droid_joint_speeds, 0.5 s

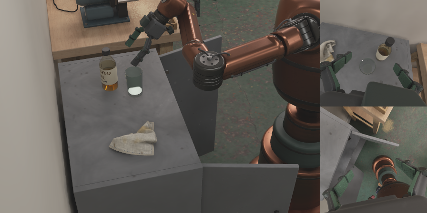R joints 109 28 -74 76 -73 96 -109, 502 94 1126, 0 0 -100, 0 -100 0, 138. L joints 57 79 -46 120 50 -101 90, 625 485 1081, 44 50 -74, 69 -72 -8, 138. Torso joints 384. Camera -309 1710 2177, 41 -62 -67, -85 -53 -3

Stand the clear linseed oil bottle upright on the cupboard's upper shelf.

[0.02, 0.01, 0.01, -0.01, 0.01, 0.02, 0.00, 0.00, 0.14, -0.06, -0.11, 0.05, -0.09, -0.01, 0.12, 0.00, -0.013]
